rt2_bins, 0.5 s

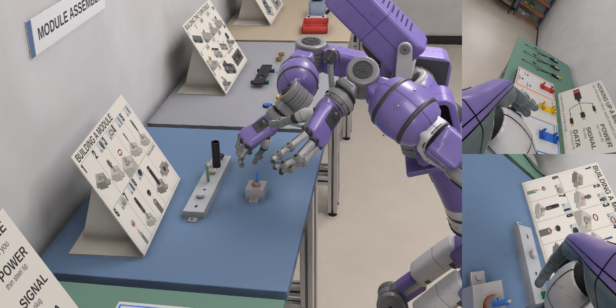R 512 3 99, 29 -27 -92, 77 64 6, 14, tips 15 27 125, 15 67 125, 6 44 71, -10 40 66. L 377 482 372, 90 2 -43, 14 -95 26, 96, tips 15 12 123, 21 -106 124, 4 -106 125, -13 -107 122. Base. Camera 203 1880 988, 17 -89 -41, -99 -17 -5

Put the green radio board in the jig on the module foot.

0 178 118 139 136 138 60 219 128 128 128 128 128 128 128 128 129 128 128 129 128 128 128 128 128 128 0 128 128 128 128 128 128 128 128 128 128 128 128 128 128 128
